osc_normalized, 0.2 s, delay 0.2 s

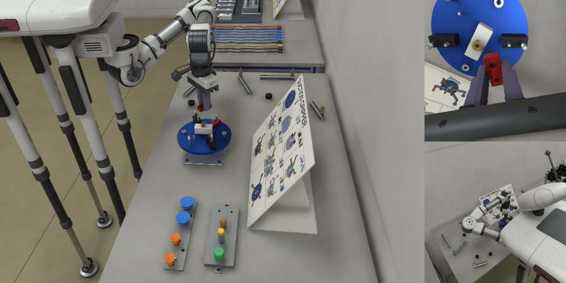R 526 -162 179, 0 0 -100, -60 80 0, 20. Base. Camera 607 -1133 820, -5 77 -63, 100 2 -5

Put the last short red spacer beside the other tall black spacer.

[-0.096, -0.175, -0.052, -0.010, 0.007, 0.163, 1.00, 0.000, 0.000, 0.000]
